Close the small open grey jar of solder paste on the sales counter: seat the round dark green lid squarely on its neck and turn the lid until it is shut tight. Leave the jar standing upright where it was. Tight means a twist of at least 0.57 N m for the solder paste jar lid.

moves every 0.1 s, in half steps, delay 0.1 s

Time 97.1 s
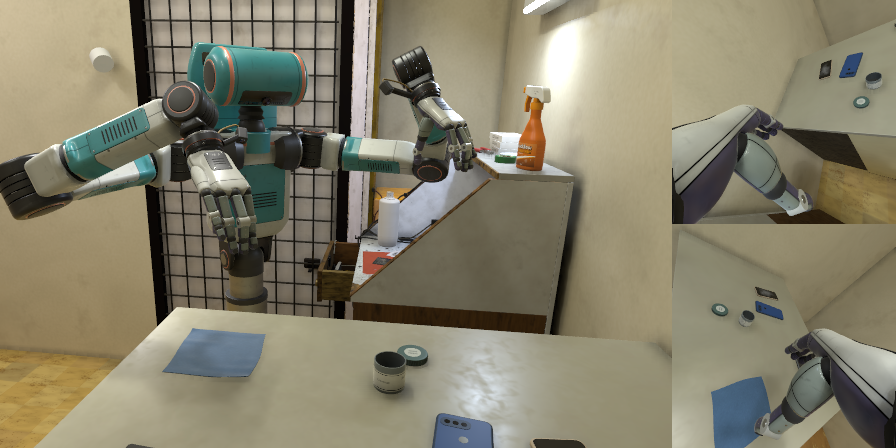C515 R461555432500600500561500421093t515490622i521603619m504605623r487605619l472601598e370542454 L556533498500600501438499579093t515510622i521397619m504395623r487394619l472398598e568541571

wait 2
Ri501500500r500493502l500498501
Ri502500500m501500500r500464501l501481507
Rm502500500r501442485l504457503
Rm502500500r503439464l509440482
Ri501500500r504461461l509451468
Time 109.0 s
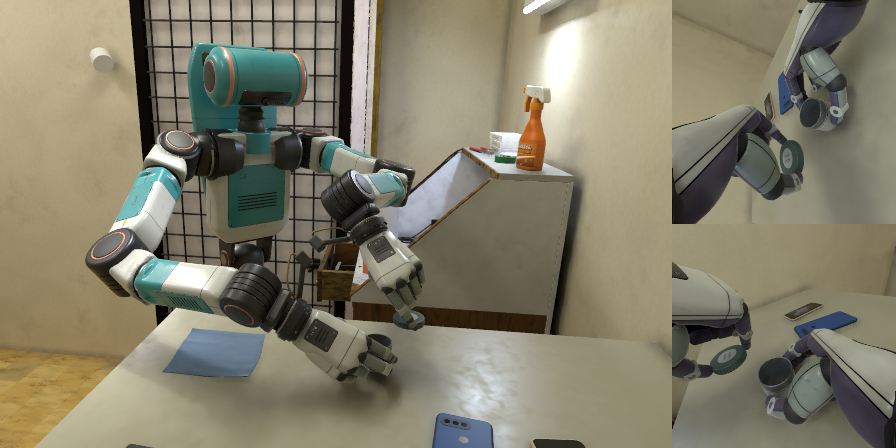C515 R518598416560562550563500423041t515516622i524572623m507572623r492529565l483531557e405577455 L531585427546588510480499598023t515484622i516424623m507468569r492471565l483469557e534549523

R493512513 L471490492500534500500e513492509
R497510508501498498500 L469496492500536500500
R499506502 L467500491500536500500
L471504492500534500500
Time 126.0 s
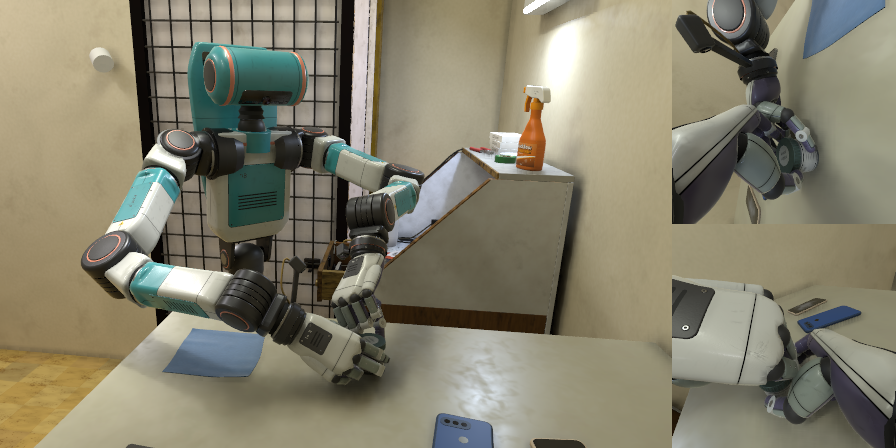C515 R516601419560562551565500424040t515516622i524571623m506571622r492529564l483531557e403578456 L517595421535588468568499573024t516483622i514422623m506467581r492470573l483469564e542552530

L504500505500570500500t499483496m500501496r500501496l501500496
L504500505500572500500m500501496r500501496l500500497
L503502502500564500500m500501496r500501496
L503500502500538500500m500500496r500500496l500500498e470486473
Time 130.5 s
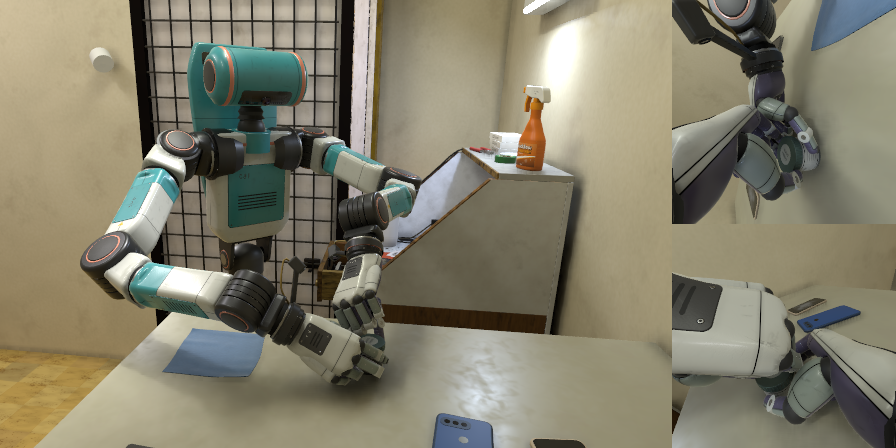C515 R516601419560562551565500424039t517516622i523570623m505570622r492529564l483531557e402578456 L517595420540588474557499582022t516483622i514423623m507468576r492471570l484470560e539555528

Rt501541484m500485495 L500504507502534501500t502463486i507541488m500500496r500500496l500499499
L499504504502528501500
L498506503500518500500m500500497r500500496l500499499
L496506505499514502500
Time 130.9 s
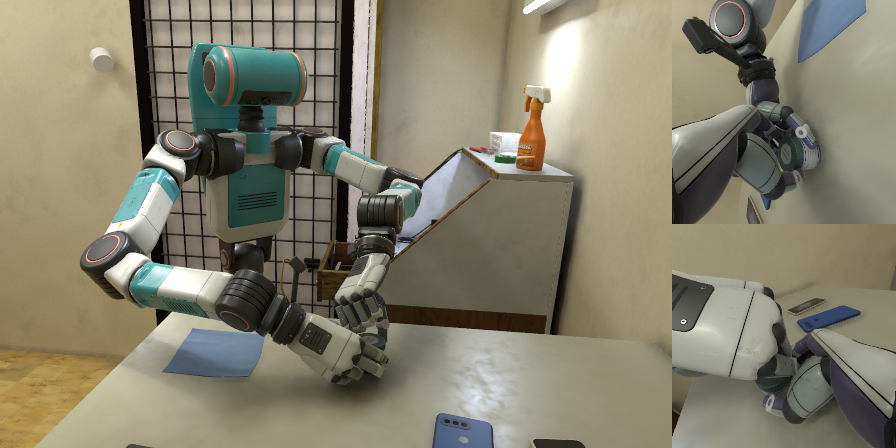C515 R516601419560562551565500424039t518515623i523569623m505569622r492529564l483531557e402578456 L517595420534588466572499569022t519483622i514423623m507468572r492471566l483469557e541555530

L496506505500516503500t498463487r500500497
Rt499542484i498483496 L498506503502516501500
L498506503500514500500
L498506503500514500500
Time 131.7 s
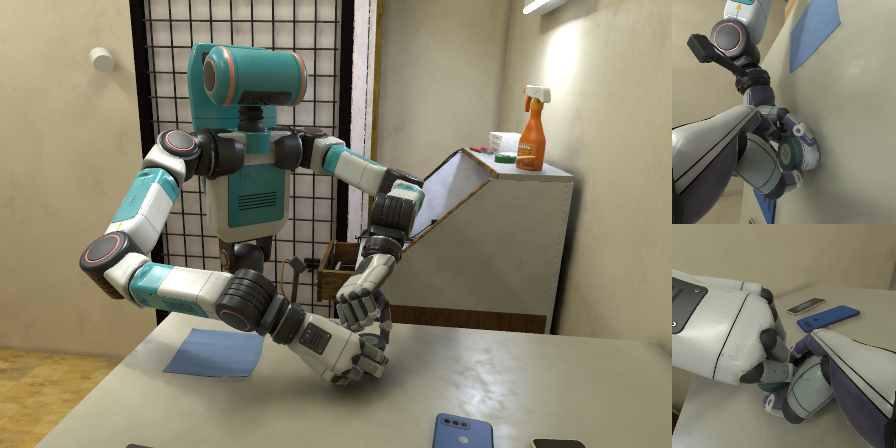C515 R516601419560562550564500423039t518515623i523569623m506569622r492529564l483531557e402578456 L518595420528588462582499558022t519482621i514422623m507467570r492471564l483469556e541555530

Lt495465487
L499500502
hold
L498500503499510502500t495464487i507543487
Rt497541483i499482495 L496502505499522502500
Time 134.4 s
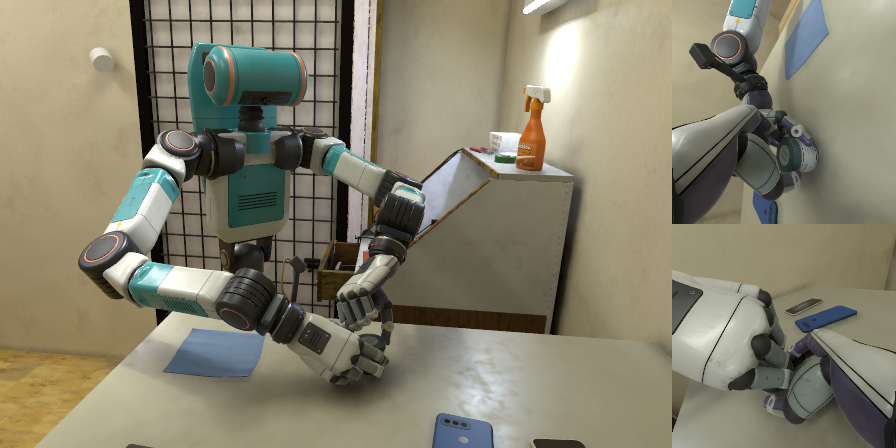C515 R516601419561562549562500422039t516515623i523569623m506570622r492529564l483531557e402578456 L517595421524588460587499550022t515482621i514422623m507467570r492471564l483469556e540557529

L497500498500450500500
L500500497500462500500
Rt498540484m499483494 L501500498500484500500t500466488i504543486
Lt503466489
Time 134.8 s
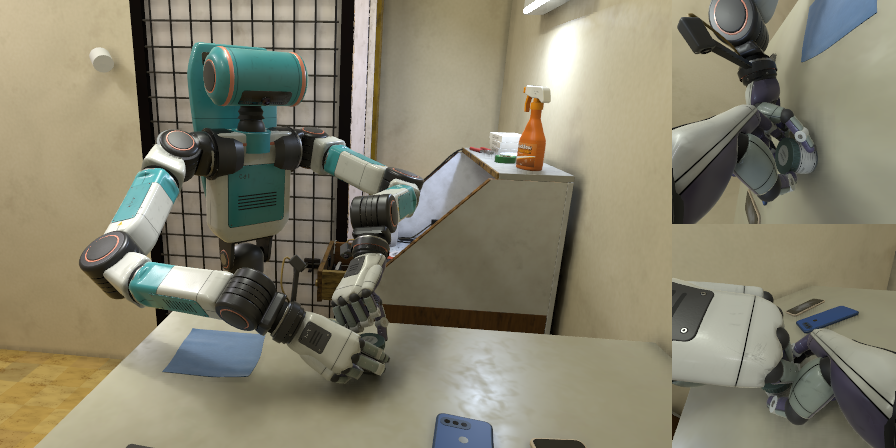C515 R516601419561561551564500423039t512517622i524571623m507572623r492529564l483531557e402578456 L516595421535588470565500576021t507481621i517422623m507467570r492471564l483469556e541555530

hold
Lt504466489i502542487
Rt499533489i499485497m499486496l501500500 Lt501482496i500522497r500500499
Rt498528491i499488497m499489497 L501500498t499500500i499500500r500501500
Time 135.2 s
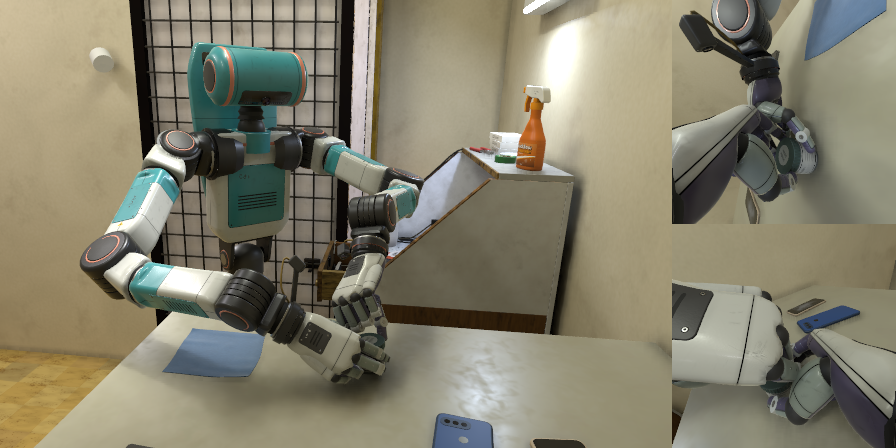C515 R516601419561561551564501423039t512517622i524571623m507572623r492529564l483531557e402578456 L516595421535588470564501577022t508481621i519422623m507467570r492471564l483469556e541555530

Rt498524493i499490498m499491498 Li499499500r499500500
Rt498521494i499490498m499491498 L500500500t498500499r500500499
R498502499t499518496i499491499m499492498 Lt498500499i501500500r500499500
Rt500516496 Li501500500
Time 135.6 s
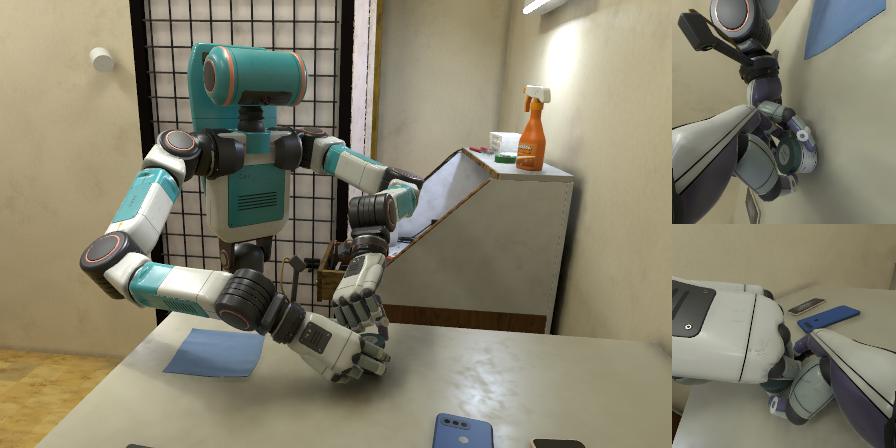C515 R516601419560561551564501423040t511517622i525572623m507573624r492529564l483531556e402578456 L516595421536588470564500577025t508483621i517419623m507467570r492472565l483469556e541555529

Rt500515497i498492499 Lt499505500i501496500m500500501l500500501
Rt501515497 Lt503509501i499492499m500499508r500499504l500500502
Lt505507501i498491499m499498509r500499506l499500507
Ri499492499 Lt506504501i497492498m499498509l500500508
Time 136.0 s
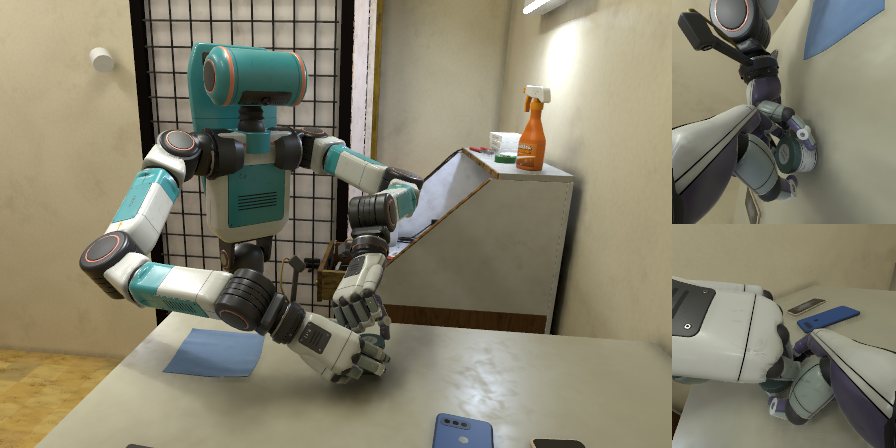C515 R516601419560561551564500423041t512517622i524572623m507573623r492529564l483531556e402578456 L517595421536588470564500577031t508488621i518415623m507467572r492471566l483469557e541555529

Rt501514498m499493499 Lt505501501m499498508r499498508l500499510
R502502501i499493499 Lt503500500i498496499m500498507r499499503l500500506
Lm500499506r500499503l500500504
Rt501515498m500494499 L498498499i499499500m500499503r500500502l500499502
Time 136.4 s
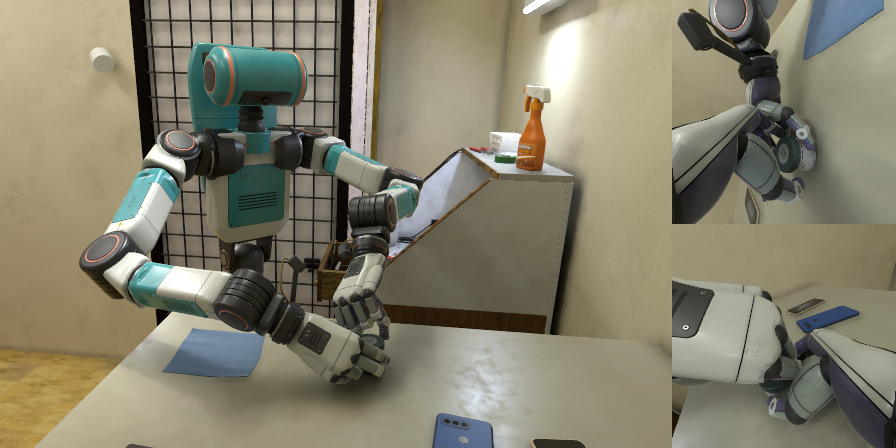C515 R516601419560562551564500423041t513516622i524572623m506573623r492529564l483531556e402578456 L517595421536588470564499577039t514492622i515409622m506465582r492469574l482469566e541555529

Rt501515497 L497484500l500499502
L498462499r500500502l500499502
R502502501t502515497 L502440504i501500500l500499502e510462500
L505420516i501503501
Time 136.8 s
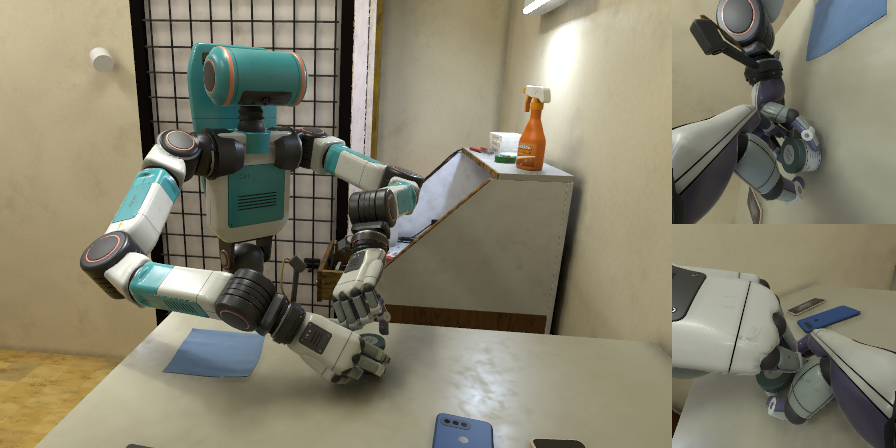C515 R516601419560562551564500424041t514516622i524572623m506573624r492529564l483531556e402578456 L517592421536588470564500577040t515491621i514408622m506464586r491469577l482468569e541553529

R501494498 L515420538i501504501
R506482492500502500500 L523438564i500505501
R512478479500506500500 L528460577
R520484465498510499500 L531470577
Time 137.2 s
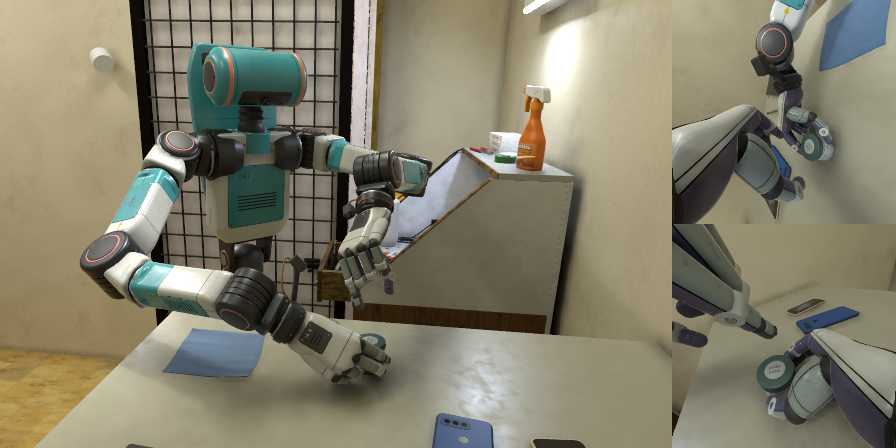C515 R517600418560562551564501423041t514516622i524572623m507573624r492529564l483531556e403578455 L519576429536588470564499577038t515491621i515412622m506464586r492469578l482468570e548545535

R524494460498512499500 L528480564
R519500467500512500500 L521486550
R512504477500508500500t503514498m499493498 L514490532
R506510485
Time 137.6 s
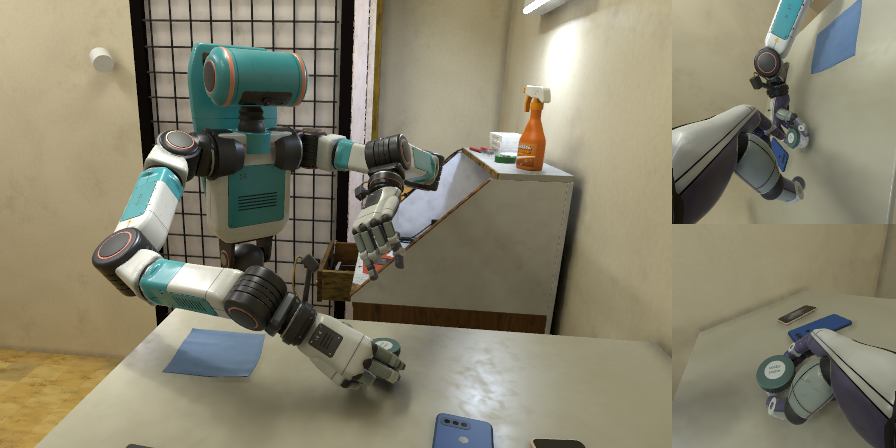C515 R522599410564562546558501418041t513516622i524572623m507573624r492529564l483531556e409576454 L525571443536588470564500577037t515491621i515414623m506464586r492469578l482468570e557544547

R504512491500502500500
R502510497
R500506500
hold
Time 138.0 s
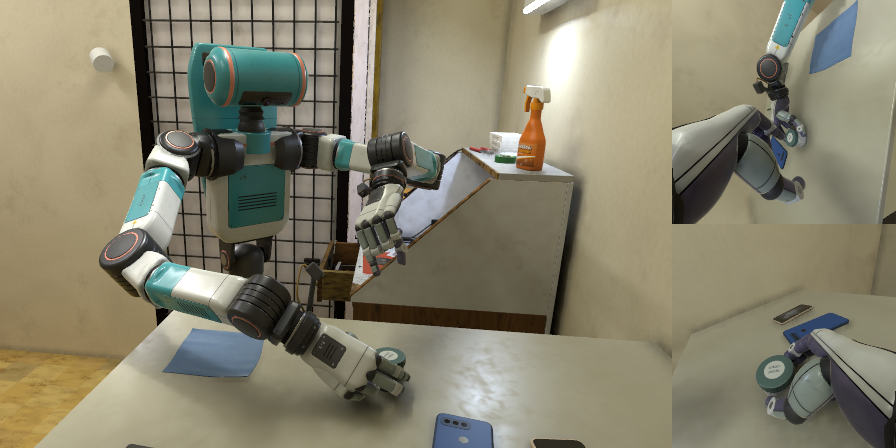C515 R523601408565562544556501417041t515516622i524572623m506572623r492529564l483531556e412576455 L526571444536588470564499577037t515491621i515414623m506464586r492469578l482468570e558544548

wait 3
Rt500507499i500496499m500497499r500500499
Rt499500500i500499500m500499500r500500501l500500501 L499500502
Rt500499500i500501500m500501500r499500500l499500500
Ri500501500m500501500r500500499l501500500
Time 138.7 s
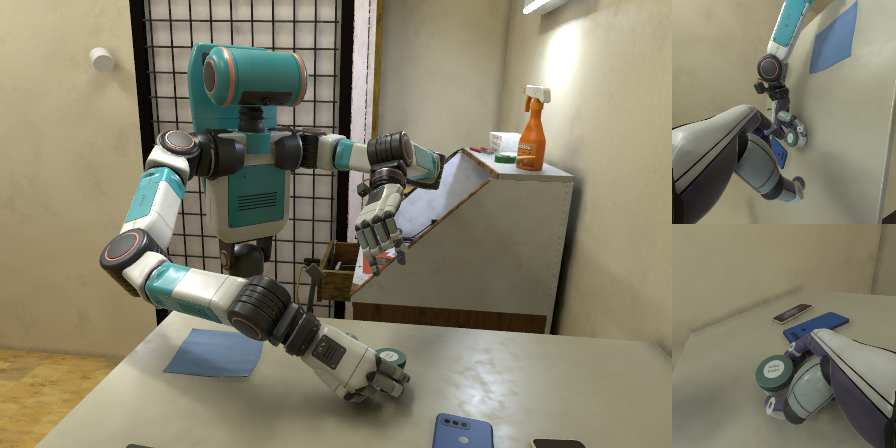C515 R523601408565562544556501417042t515515622i524572623m506572623r492529564l483531556e412576455 L526571444536588470564499577037t515491621i515414623m506464586r492469578l482468570e558544548

Rt500499500i500501500m500501500r500500499l501500500
Ri500501500m500501500l501500500
Rt500495500i500506500m500505500r500500501l500500501
Rt500493500i500513500m500511500r499501507l500501505
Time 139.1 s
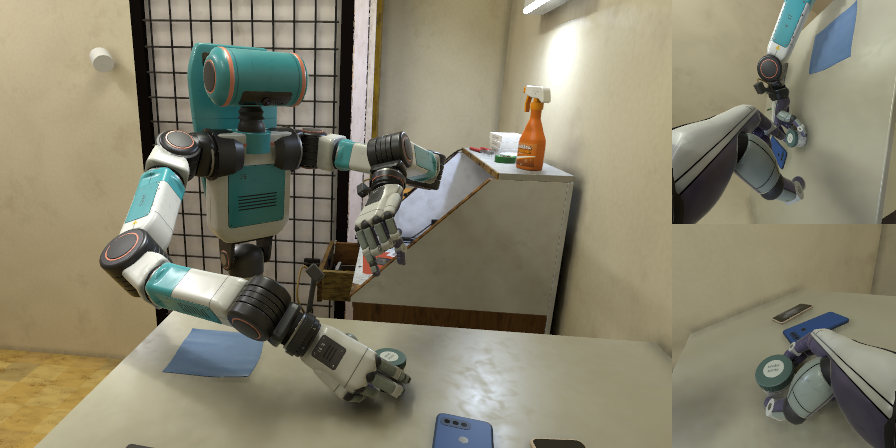C515 R523601408565562544556501417045t516513622i524574623m506574623r492529564l483531556e412576455 L526571444536588470564499577037t515491621i515414623m506464586r492469578l482468570e558544548

Rt500492500i500513500m500513500r499501506l500500505
Rt499491499i500512499m500512499l500501509
Rt499495499m500508499r500501507l500500505
Rt500498500r500502507l500500506
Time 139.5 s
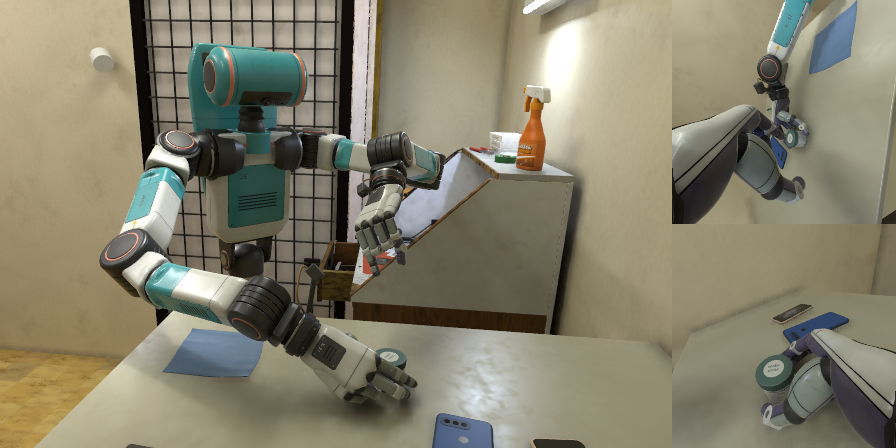C515 R523601408565562544556501417068t515504622i524588623m506587623r492530570l483531562e412576455 L526571444536588470564499577037t515491621i515414623m506464586r492469578l482468570e558544548

Rt500502500r500501504l500500505
R499498502r500501503l500501505
Rl500501502
Rl500501502
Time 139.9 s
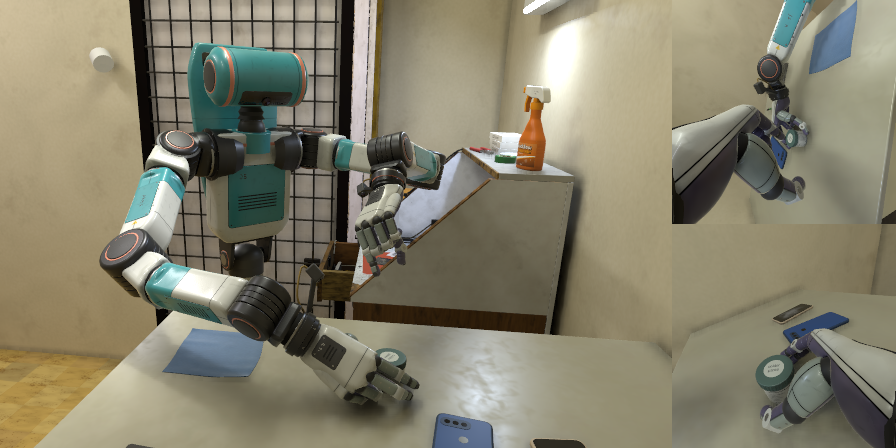C515 R523601408565562544556501417073t515504622i524591622m506591623r492531577l482531568e412576455 L526571444536588471564499577037t515491621i515414623m506464586r492469578l482468570e558544548

R491490496 L499498502
R478480486
R465468480
R450454474
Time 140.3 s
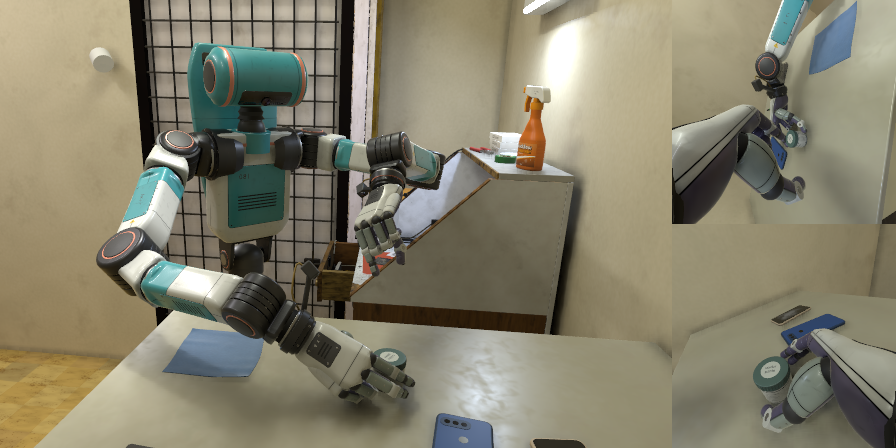C515 R520599406565562544556501417072t515504622i524591622m506591623r492531578l482532570e410576454 L526571444536588470564499577037t515491621i515414623m506464586r492469578l482468570e558544548

R442446475
R437446481 L499498502
R437450489
R440452494
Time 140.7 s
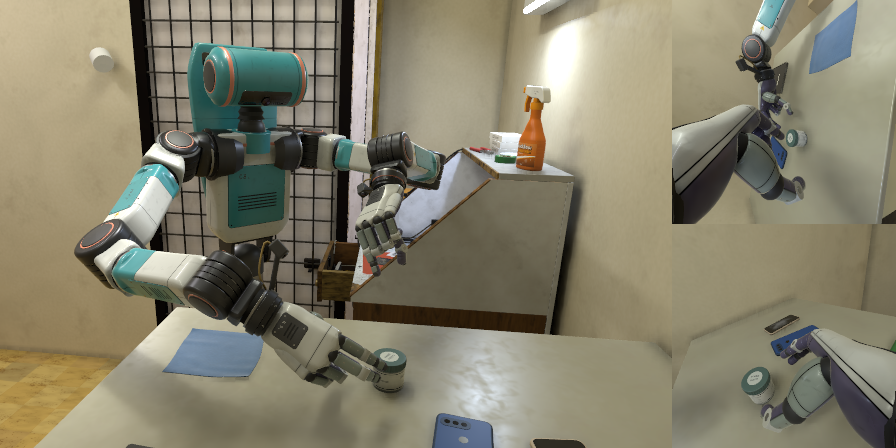C515 R508589401565562544556500417072t515504622i524591622m506591623r492531578l482532570e401571452 L526571444536588471564499577037t515491621i515414623m506464586r492469578l482468570e558544548

R451460496 L497498500
R462472497
R478482499
R492492501
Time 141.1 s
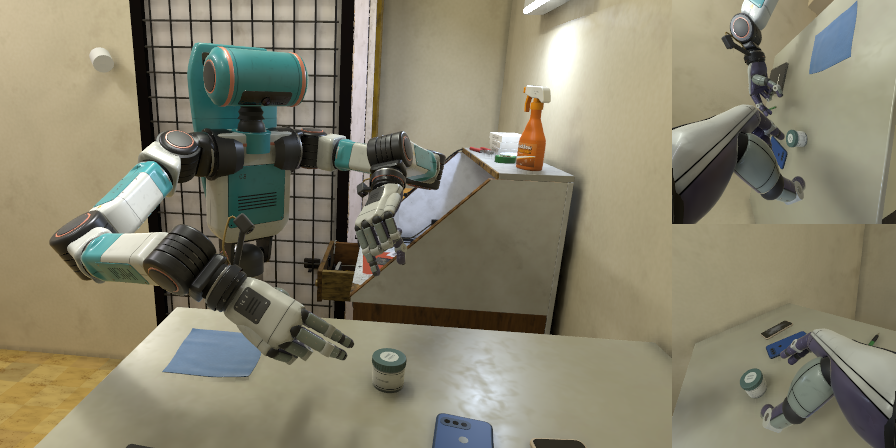C515 R497580400565562544556500417072t515504622i524591622m506591623r492531578l482532570e392567452 L526570444536588471564499577037t515491621i515414623m506464586r492469578l482468570e558544548

hold
hold
hold
hold
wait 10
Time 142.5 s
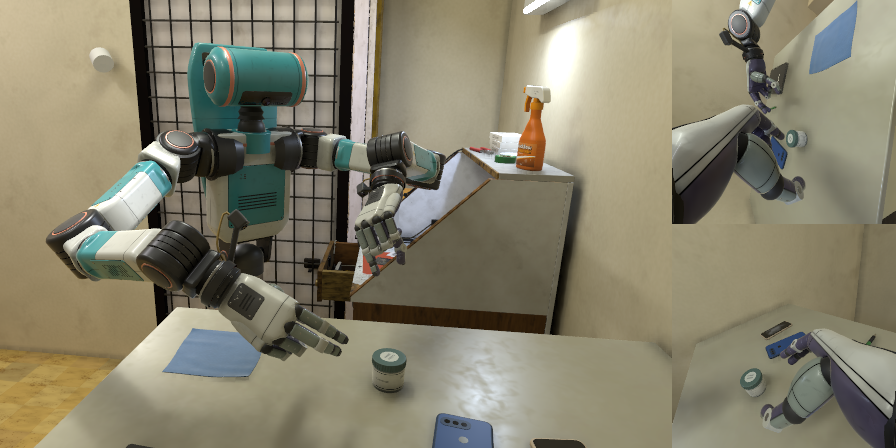C515 R496579400565562544556501417072t515504622i524591622m506591623r492531578l482532570e391567452 L526570444536588470564499577037t515491621i515414623m506464586r492469578l482468570e558544548

hold
hold
hold
R500498500
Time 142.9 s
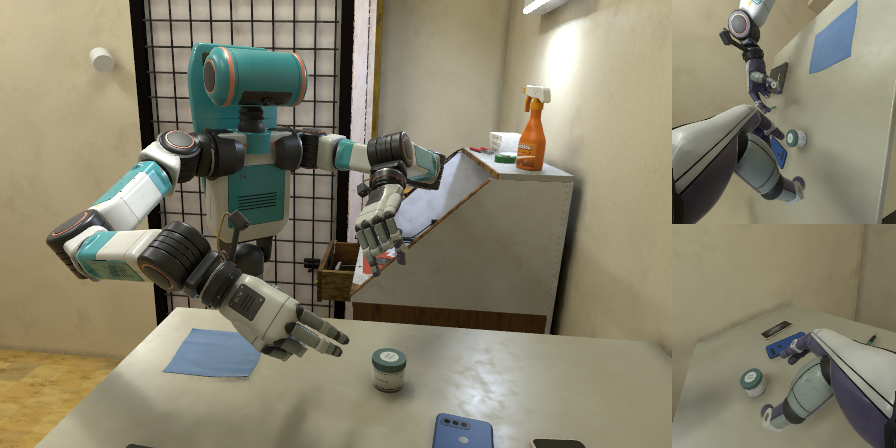C515 R496579400565562544556501417072t515504622i524591622m506591623r492531578l482532570e391567452 L526571444536588471564499577037t515491621i515414623m506464586r492469578l482468570e558544548

hold
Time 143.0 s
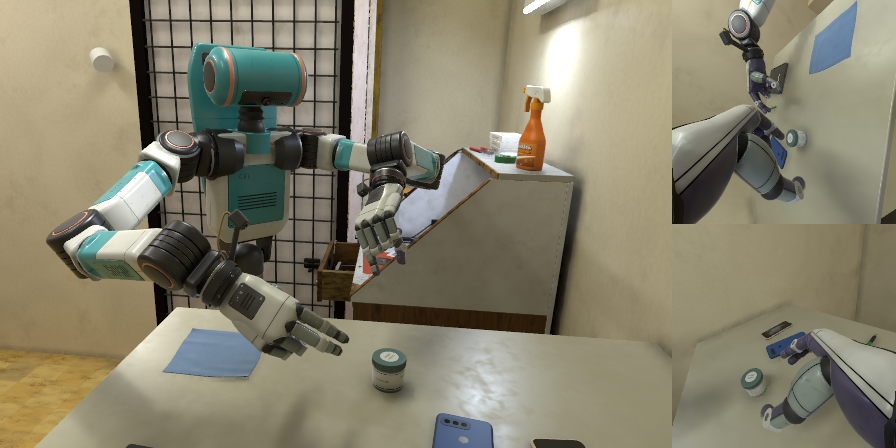C515 R496579400565562544556500417072t515504622i524591622m506591623r492531578l482532570e391567452 L526570445536588471564499577037t515491621i515414623m506464586r492469578l482468570e558544548

L500500500
hold
hold
hold
hold
hold
hold
hold
hold
hold
hold
hold
hold
hold
hold
hold
hold
hold
hold
hold
hold
hold
hold
hold
hold
hold
hold
hold
hold
hold
R502500501 L502500501
R503498502 L503498502
hold
hold
R500500500
hold
R497500500 L497500500
hold
hold
R499498502
hold
hold
hold
hold
hold
hold
hold
hold
hold
hold
hold
hold
hold
hold
hold
R500500500 L500500500
R498500499 Le502492501
L500498500
hold
hold
hold
R502498501
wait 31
R499498502
R502500501 L502500501
hold
R502498501
hold
hold
R497500500
hold
hold
R499498502 L500498500
hold
hold
hold
hold
hold
hold
hold
hold
hold
hold
hold
hold
hold
R499498502
hold
hold
hold
hold
hold
hold
L499500502
hold
hold
hold
hold
hold
hold
L500498500
done
